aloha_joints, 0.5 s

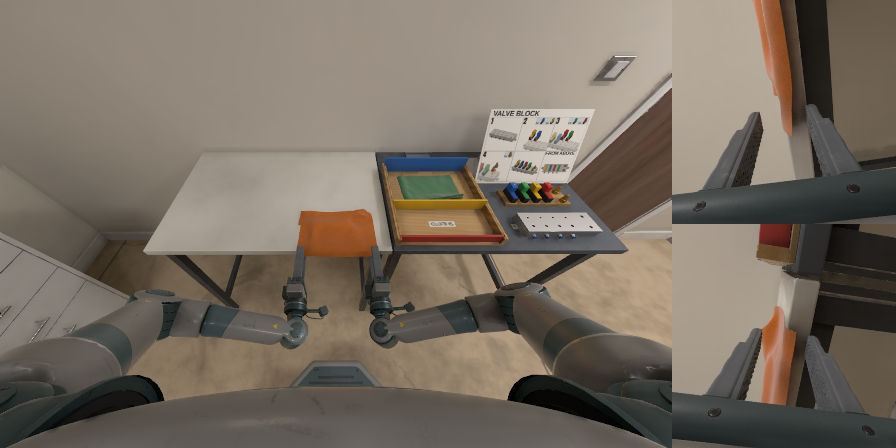R joints 36 31 -109 103 -58 -94 25, 533 -135 -7, 100 1 -4, -4 0 -100, 50. L joints 34 29 -106 102 -59 -94 22, 531 122 -8, 100 1 -4, -4 0 -100, 50. Torso joints 797. Base. Head 0 52. Camera 129 0 687, 61 0 -79, 0 -100 0
[0.587, 0.511, -1.844, 1.786, -1.036, -1.634, 0.382, 0.39, 0.632, 0.536, -1.904, 1.802, -1.017, -1.647, 0.429, 0.39, 0.797, 0.000, 0.000, 0.000, -0.001, 0.907]

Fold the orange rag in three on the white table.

[0.592, 0.515, -1.843, 1.784, -1.034, -1.620, 0.387, 0.39, 0.631, 0.531, -1.899, 1.793, -1.017, -1.649, 0.429, 0.39, 0.797, 0.000, 0.000, 0.000, 0.000, 0.907]
